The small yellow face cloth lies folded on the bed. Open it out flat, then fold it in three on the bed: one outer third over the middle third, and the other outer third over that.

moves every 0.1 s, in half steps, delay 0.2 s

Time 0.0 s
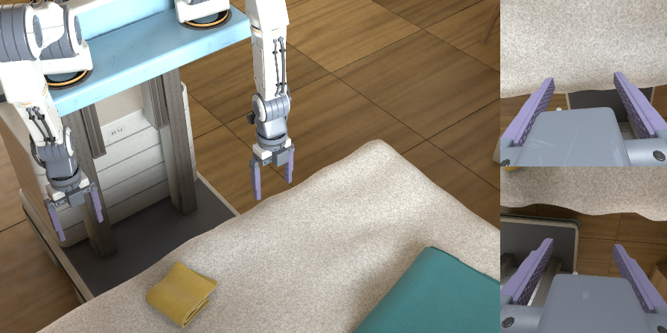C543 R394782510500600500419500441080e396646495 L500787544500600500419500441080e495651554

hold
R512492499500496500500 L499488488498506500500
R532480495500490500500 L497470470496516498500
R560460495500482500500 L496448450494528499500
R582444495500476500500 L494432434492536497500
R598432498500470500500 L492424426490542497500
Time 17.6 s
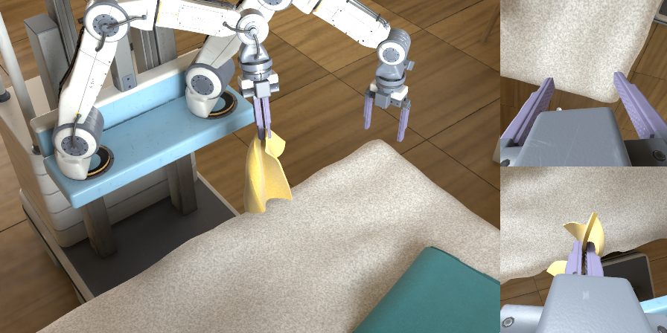C543 R497751548509595470404500472004e419680565 L570780583500600500417500556080e506687605

hold
hold
hold
hold
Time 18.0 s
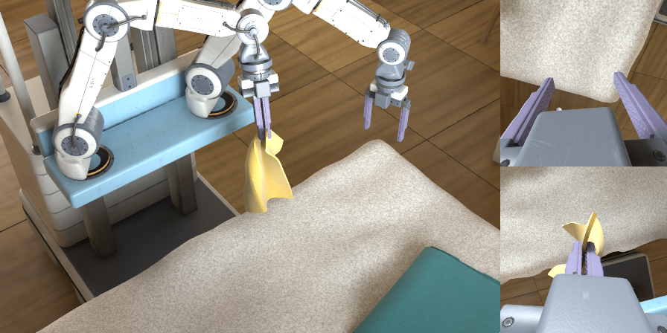C543 R497751548509595470404500472004e419680565 L570780583500600500417500556080e506687605

hold
hold
hold
hold
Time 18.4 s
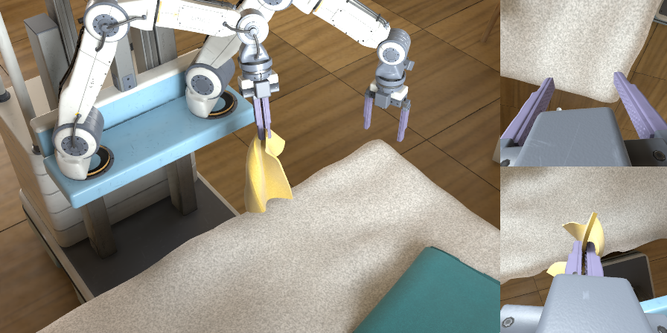C543 R497751548509595470404500472004e419680565 L570780583500600500417500556080e506687605

hold
hold
hold
hold
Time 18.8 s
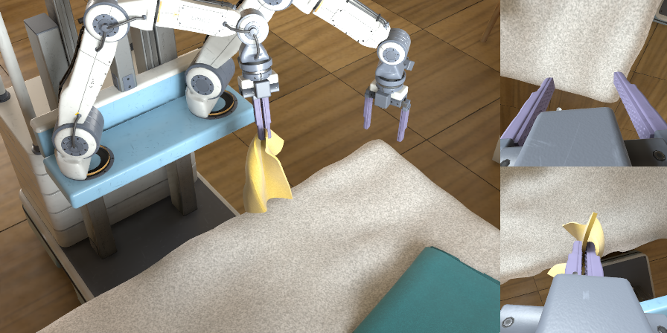C543 R497751548509595470404500472004e419680565 L570780583500600500417500556080e506687605

hold
hold
hold
hold
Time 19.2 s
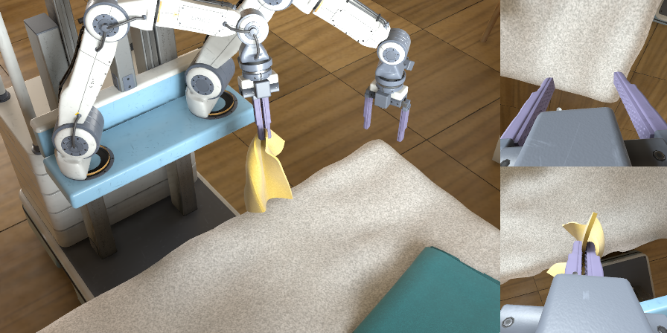C543 R497751548509595470404500472004e419680565 L570780583500600500417500556080e506687605

hold
hold
hold
hold
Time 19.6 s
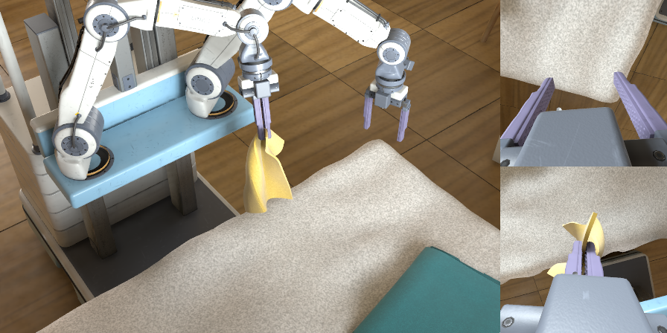C543 R497751548509595470404500472004e419680565 L570780583500600500417500556080e506687605

hold
hold
hold
hold
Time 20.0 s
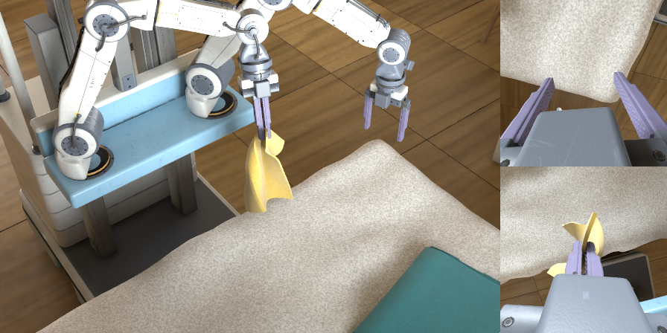C543 R497751548509595470404500472004e419680565 L570780583500600500417500556080e506687605

hold
hold
hold
hold
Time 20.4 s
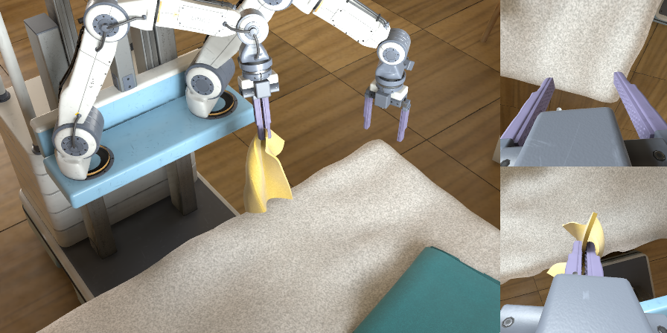C543 R497751548509595470404500472004e419680565 L570780583500600500417500556080e506687605

R503500508502486502500
R505500514504468506500
R506500520507456507500
R506500522507452509500
R506500524507450507500
R508502523507448507500
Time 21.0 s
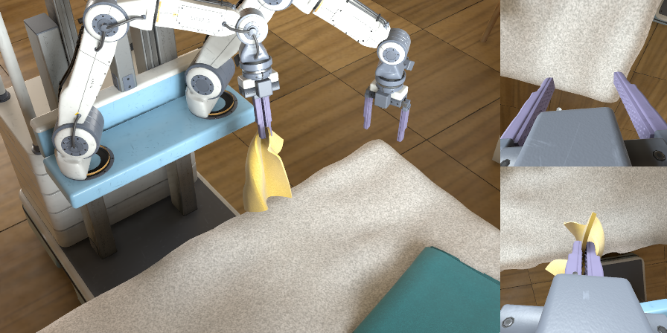C543 R497752551510596474410498456004e418679565 L570780583500600500417500556080e506687605

R508502523506448505500
R508502521504448506500
R506500522504448504500
R506500522504448504500
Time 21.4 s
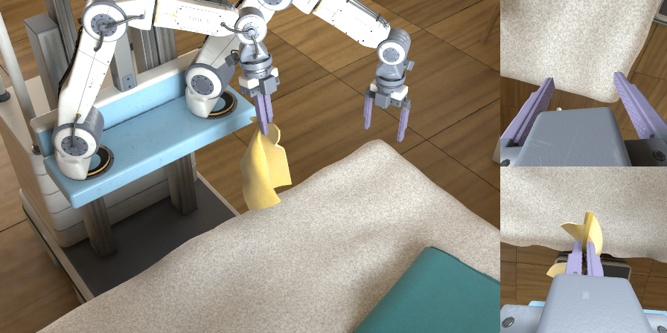C543 R499752554513597481427497432004e418679565 L570780583500600500417500556080e506687605

R508502523504448502500
R508502523504450502500
R508502523504450500500
R506500522504448500500
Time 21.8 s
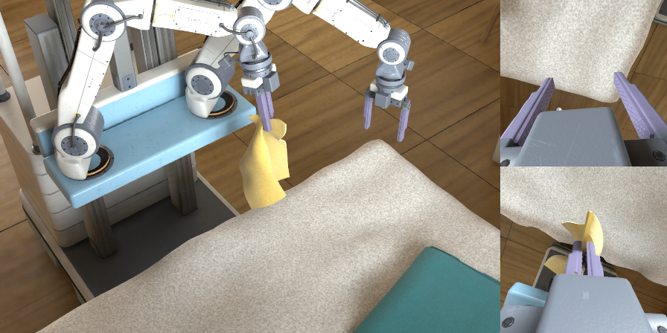C543 R500752558516598488450497414004e417679565 L570780583500600500417500556080e506687605

R508502521504448498500
R508502521502448498500
R510504521502448496500
R510504521502448496500
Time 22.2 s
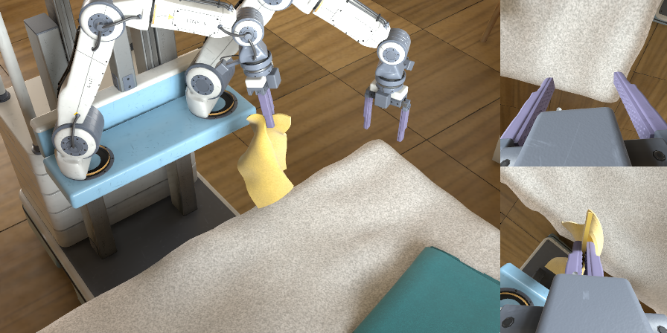C543 R501752562519598495477499403004e417679565 L570780583500600500417500556080e506687605

R512508519502450496500
R515514517501450494500
R525532510501454492500
R536550499501460490500
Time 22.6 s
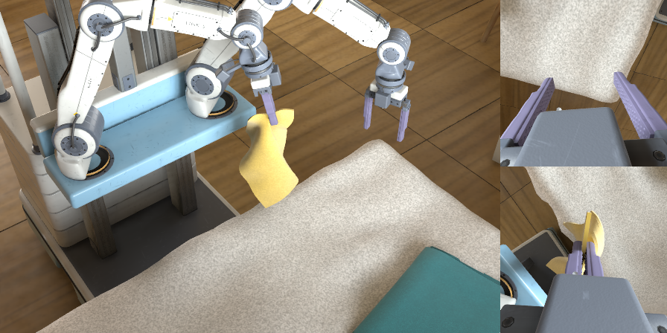C543 R503753565521598501506500400004e417679564 L570780583500600500417500556080e506687605

R549570482501474490500
R560582469499486490500
R567590458497496492500
R572590454495498492500
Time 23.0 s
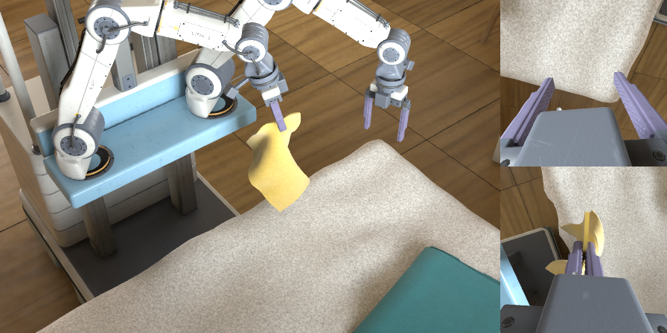C543 R509762565526596507527500404004e423682563 L570780583500600500417500556080e506687605

R574588452493500493500
R574588452
R574588452493500493500
R576588451493500493500
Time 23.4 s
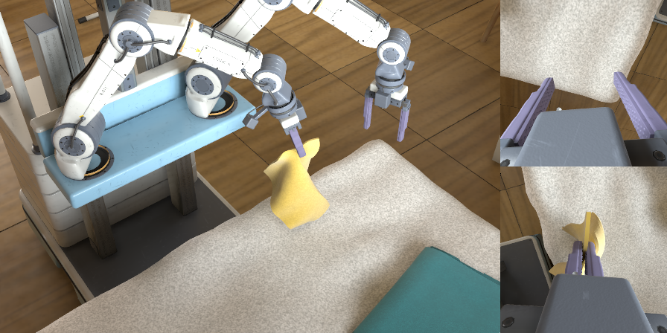C543 R521777557529596505527497404004e436690560 L570780583500600500417500556080e506687605

R576586451493502493500
R576586451491502493500
R576584451491502493500
R576584451491502493500
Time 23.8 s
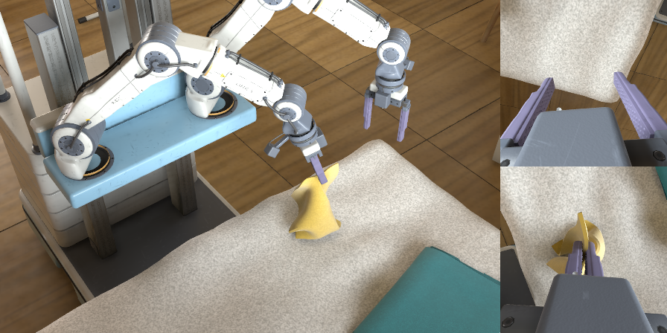C543 R534792549532595502527493404004e449702556 L570780583500600500417500556080e506687605

R578584449491502493500
R576584449491502493500
R574582452489500493500
R572574454491500493500
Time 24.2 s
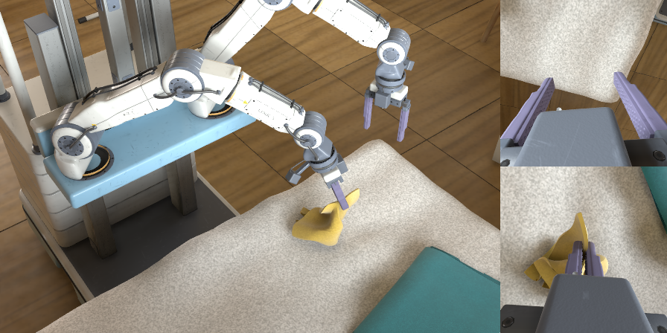C543 R547806541535594497525488404004e460718553 L570780583500600500417500556080e506687605

R565560460493500493500
R553544465495500492500
R534526479
hold
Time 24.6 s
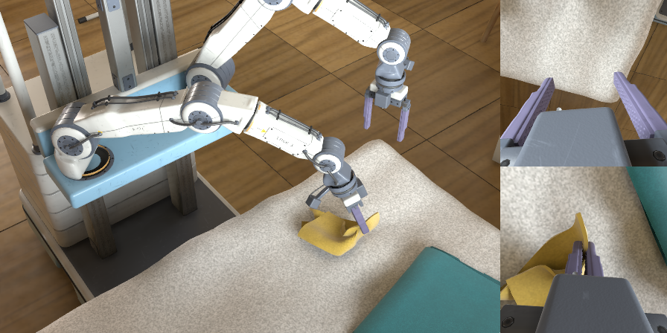C543 R558818533538592494525483405004e466736550 L570780583500600500417500556080e506687605

hold
R502500500
hold
hold
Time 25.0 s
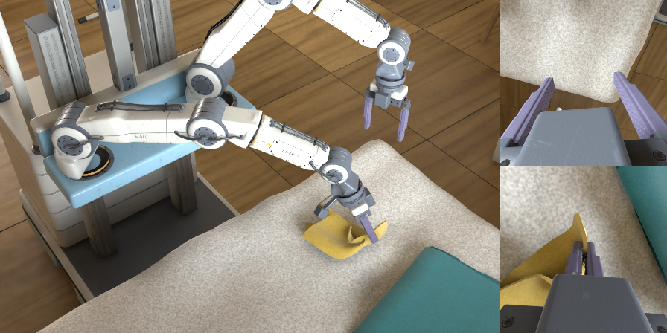C543 R561820531540591493524482405004e467740549 L570780583500600500417500556080e506687605

hold
R494478503500506500500 L492490495495510510497
R487454507502510502500 L481482490490520521495
R479424514506514503500 L475474486482526528500
R471406516509518507500 L471472484480530530500
R465394519511524507500 L471472484478530530500
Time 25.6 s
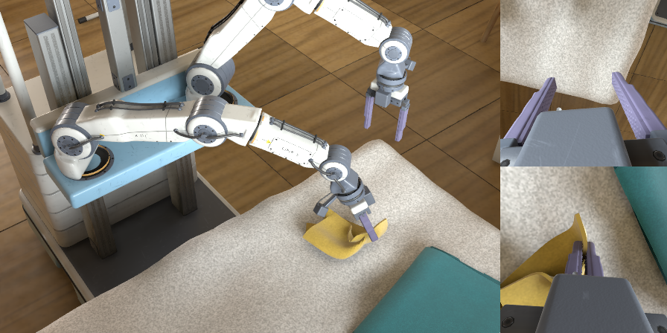C543 R560816532540592492521483404004e466735550 L568778583493600497421497561075e508689605

R459388518513530507500 L471472484478530530500
R453390516514536505500 L471472484476530530500
R451390514516540505500 L471472484474528528496
R449394514516544505500 L471472486472528528500
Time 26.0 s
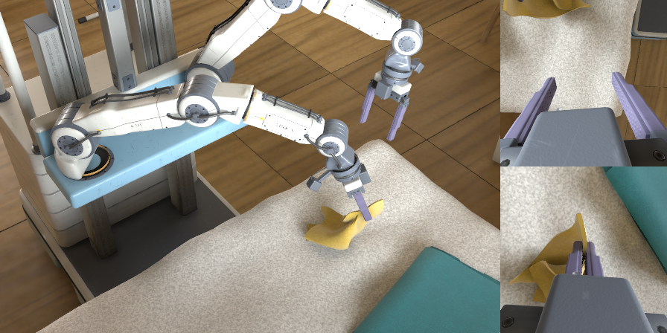C543 R555799535535593493508489401004e461720552 L563774580475596488433492574075e512692606

R449396512516546505500 L471472484472526526500
R449402512516546505500 L471472484470526527500
R447410511514546505500 L473474486472524524500
R447422511512546505500 L481482492479518518500
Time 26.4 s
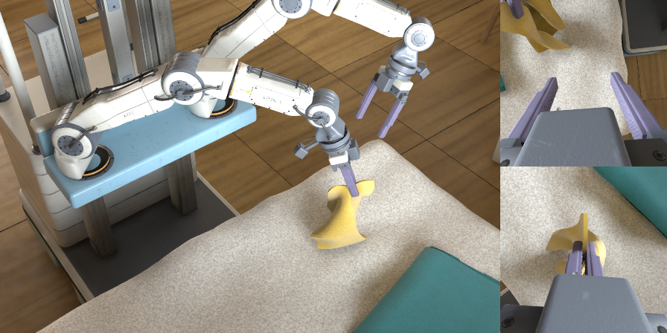C543 R546781537532595493483499401004e453708554 L559769577458588479447495585071e517695607

R447434509510546505500 L490490495
R447444509509548507500
R447452509507548507500
R447458509505548508500
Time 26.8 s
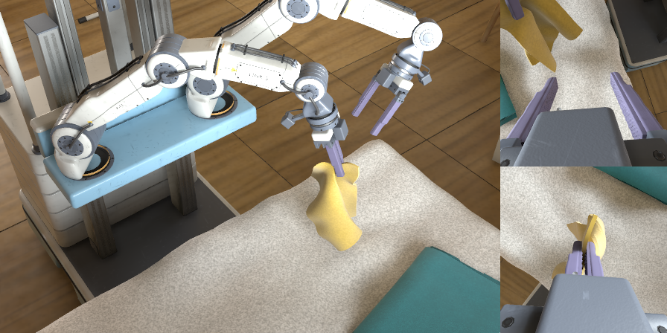C543 R537768539528596492458505409004e447700555 L556766576448581474456500590071e519698607

R446464507503548506500
R446470507501548506500
R446474507501548506500
R446476507499548506500
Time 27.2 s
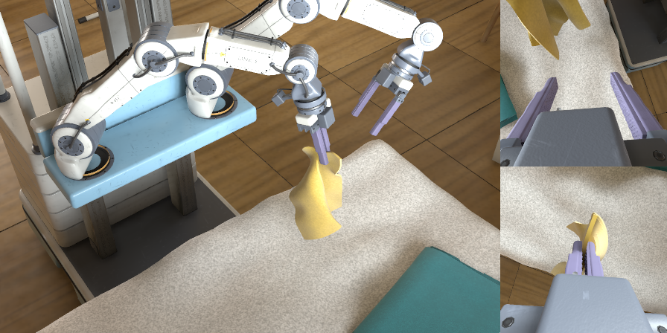C543 R529761540522597488435505424004e442694558 L556766576447581474456500590071e519698607

R446476507499548506500
R446476507496548504500
R446476507496548504500
R448478506496546502500
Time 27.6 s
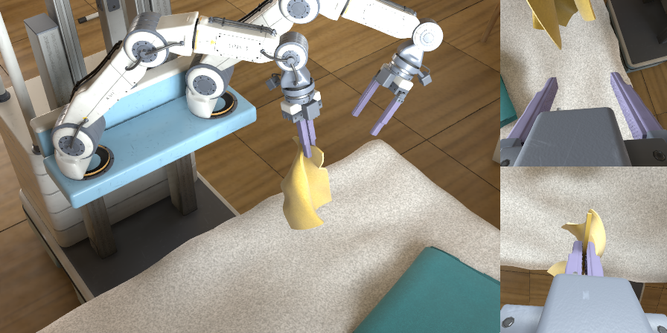C543 R520757541515597483417503445004e437690560 L556766576447581474456500590071e519698607

R452480506496544502500
R466486505496530502500
R482492504498518502500
hold
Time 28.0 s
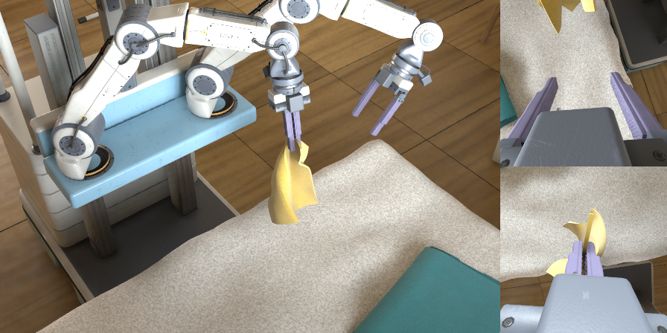C543 R511754542508597478405501468004e433687562 L556766576447581474456500590071e519698607

hold
hold
hold
hold
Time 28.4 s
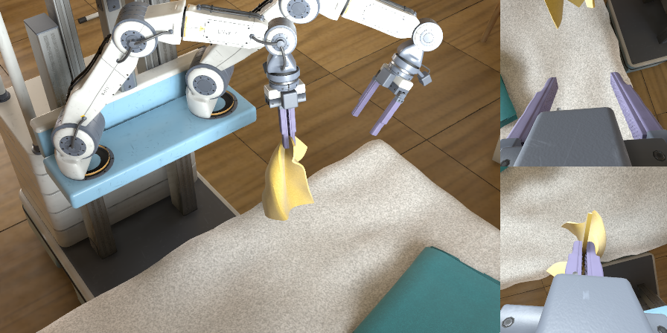C543 R510753543506597477404500472004e433687562 L556766576447581474456500590071e519698607

hold
hold
hold
hold
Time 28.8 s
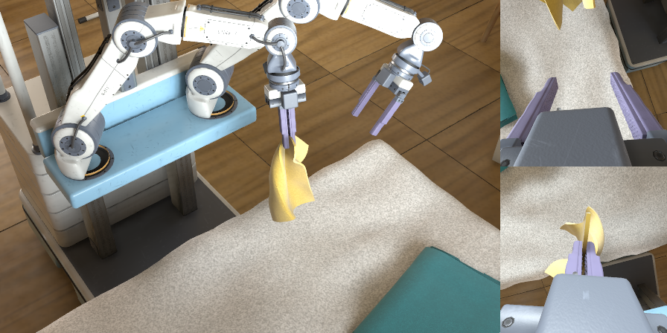C543 R510753543506597477404500472004e433687562 L556766576447581474456500590071e519698607

hold
hold
hold
hold
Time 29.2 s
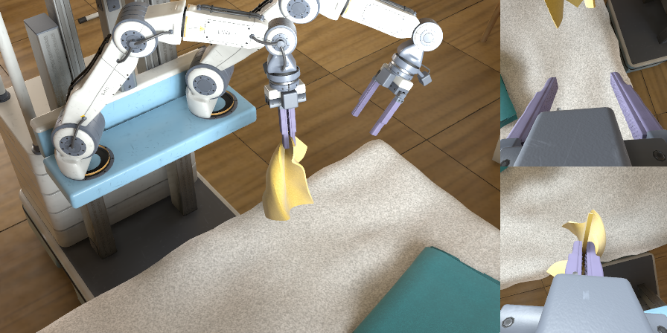C543 R510753543506597477404500472004e433687562 L556766576447581474456500590071e519698607

hold
hold
hold
hold
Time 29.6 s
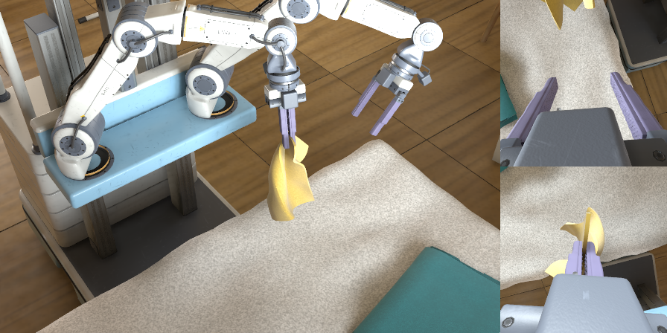C543 R510753543506597477404500472004e433687562 L556766576447581474456500590071e519698607

hold
hold
hold
hold
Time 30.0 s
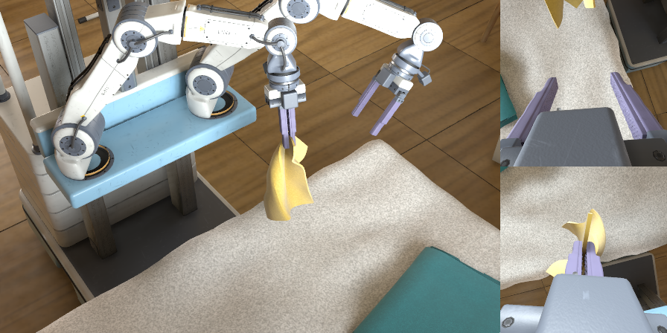C543 R510753543506597477404500472004e433687562 L556766576447581474456500590071e519698607

hold
hold
hold
hold
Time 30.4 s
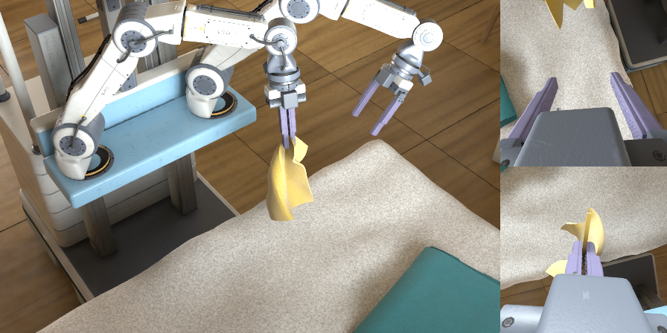C543 R510753543506597477404500472004e433687562 L556766576447581474456500590071e519698607

hold
hold
hold
hold
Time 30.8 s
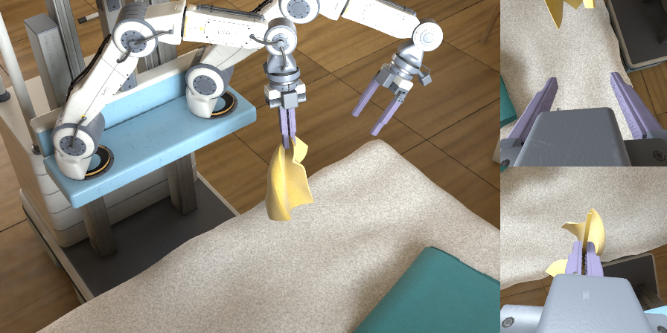C543 R510753543506597477404500472004e433687562 L556766576447581474456500590071e519698607

hold
hold
hold
hold
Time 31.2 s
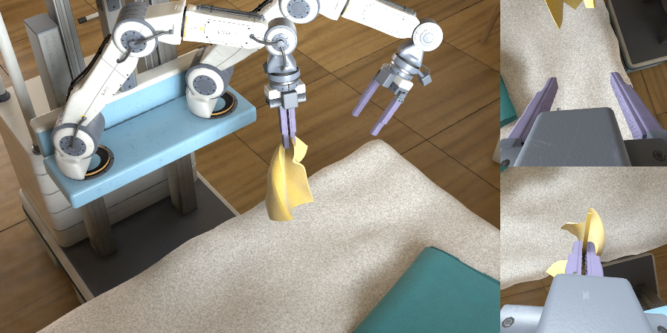C543 R510753543506597477404500472004e433687562 L556766576447581474456500590071e519698607

hold
hold
hold
hold
hold
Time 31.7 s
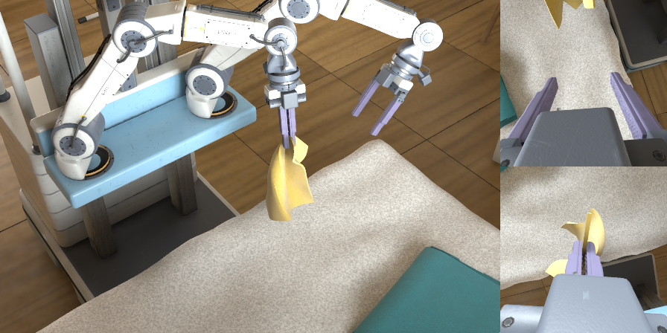C543 R510753543506597477404500472004e433687562 L556766576447581474456500590071e519698607

hold
hold
hold
hold
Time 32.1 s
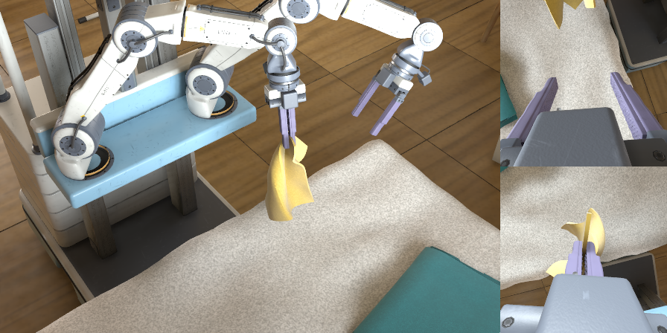C543 R510753543506597477404500472004e433687562 L556766576447581474456500590071e519698607

hold
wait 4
L478498496496494498496
L453494492492488495490
L423490487485480493500
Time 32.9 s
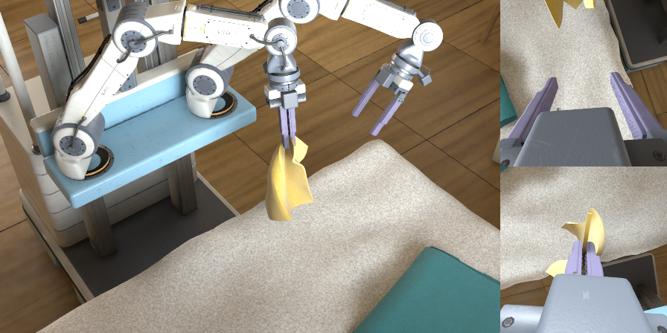C543 R510753543506597477404500472004e433687562 L555766576447581474456500590071e519697607

L404488484481476492495
L392488483477472492500
L388486483475470492494
L390492479475472492500
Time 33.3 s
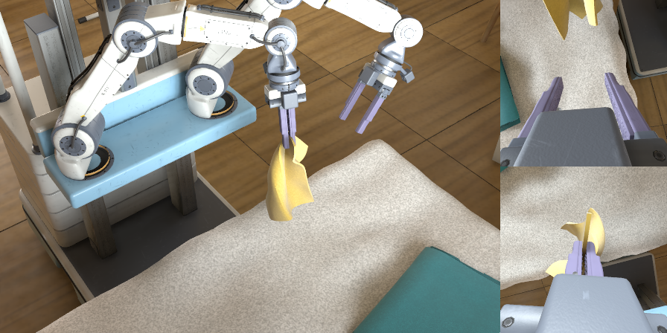C543 R510753543506597477404500472004e433687562 L543765574454580462447510584056e503685611

L398498477477476494500
L419514471484482497500
L441526469490490499497
L461536465
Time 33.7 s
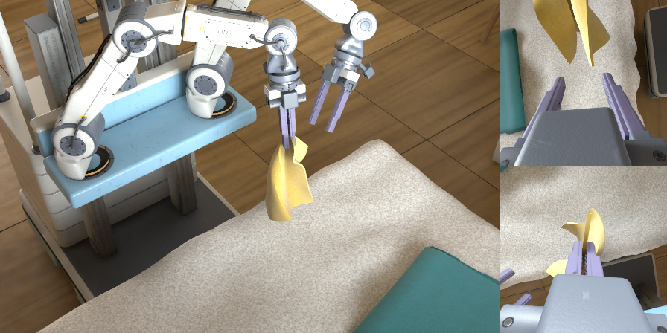C543 R510753543506597477404500472004e433687562 L525764570465575444435523572050e485677615

L473540466
L479540468
L484538471
L488526479
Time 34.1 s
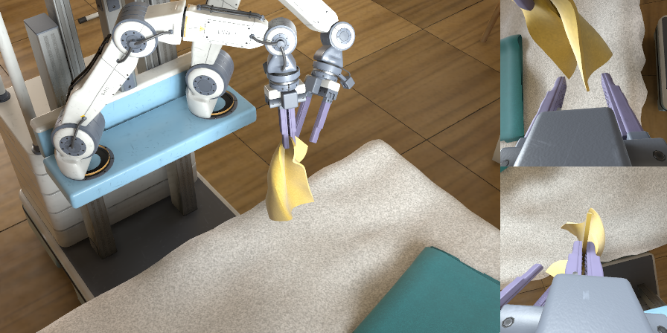C543 R510753543506597477404500472004e433687562 L518770564467574441433526570047e484677614

hold
L498504496500498500500
hold
hold
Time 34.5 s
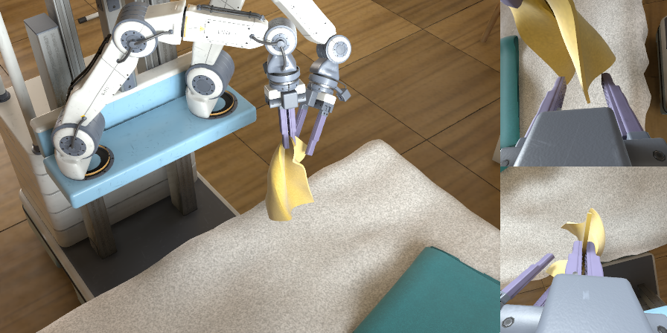C543 R510753543506597477404500472004e433687562 L517774561467574441433526570047e486677613

hold
L500498500500500500460
L500498500500500500460
L500498500500500500474
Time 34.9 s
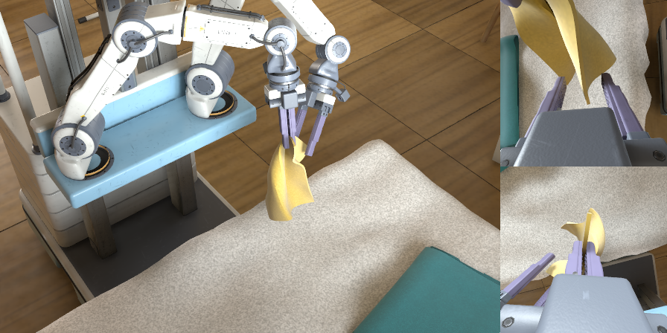C543 R510753543506597477404500472004e433687562 L517774561467574441432525569041e486677613

hold
hold
hold
hold
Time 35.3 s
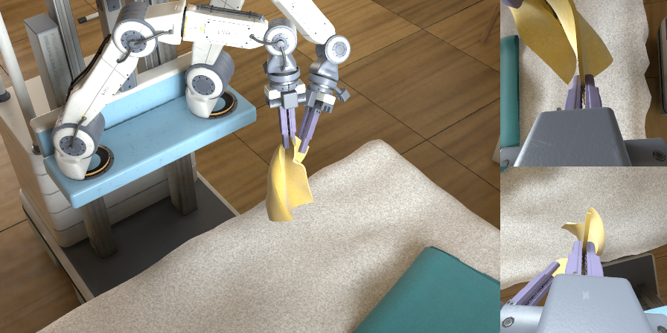C543 R510753543506597477404500472004e433687562 L517774561467574441433525569003e485677613

hold
R501502506502508498500 L507498507504502498500
R502508520505518494500 L519496516509504491500
R503512534509530491500 L532492527513506487500
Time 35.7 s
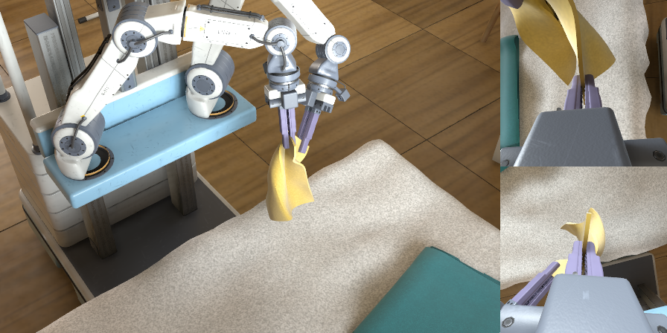C543 R510753543506597477404500472004e433687562 L517774561467574441433525569003e485677613

R504516542511538489500 L541490535517508483500
R504516546513542489500 L543488538519510482500
R504518548513542489500 L546488540521510482500
R504518550515542489500 L546488540521510482500
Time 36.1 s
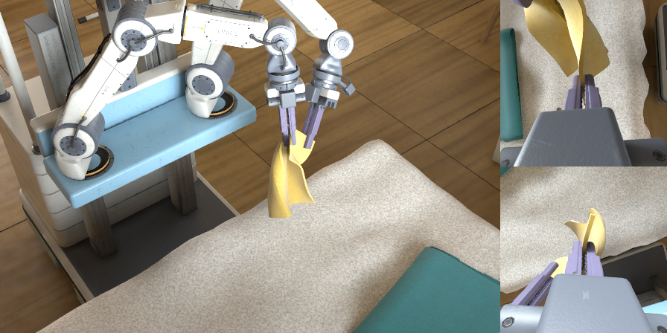C543 R511755548508598480401505489004e433687563 L522773565471580448437525573003e484677613

R504518548515544491500 L546488540521510482500
R504518548515544491500 L543488538521510482500
R504516548515544491500 L543488538521510484500
R506516548515544491500 L541490539521510484500
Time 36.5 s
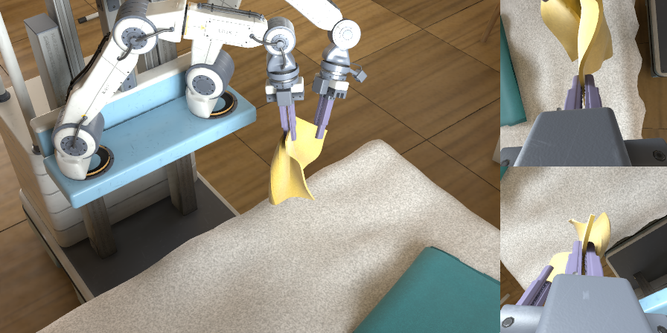C543 R511758556509599486402511514004e432687565 L529771572477588459444522580003e483676614

R504516548515544493500 L541492539521512484500
R504518548516542495500 L539494537521512484500
R504518548516542495500 L537496537521512484500
R504518548516544495500 L537496537521512484500
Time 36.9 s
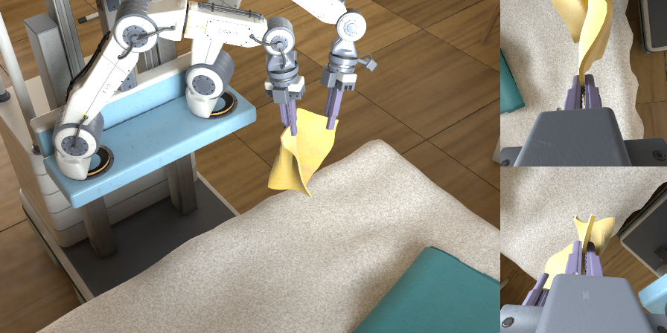C543 R512761564511599492409513539004e432687566 L536769579483594471451518585003e484676613

R506518548516544495500 L537498537521512484500
R504518548516544497500 L537498537523512486500
R504518548516544497500 L535498537523512486500
R504518548516542497500 L535496535523512486500
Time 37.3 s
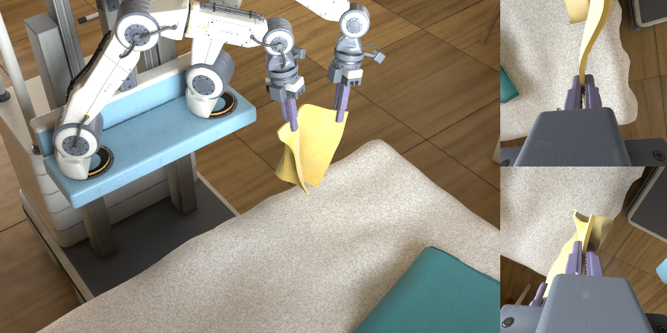C543 R513764572513599498422512561004e433687568 L543768585490598483458511590003e484677613

R504518546516542499500 L535496535521510486500
R501514536512532499500 L530498528519508488500
R498508522508520499500 L520500518
hold
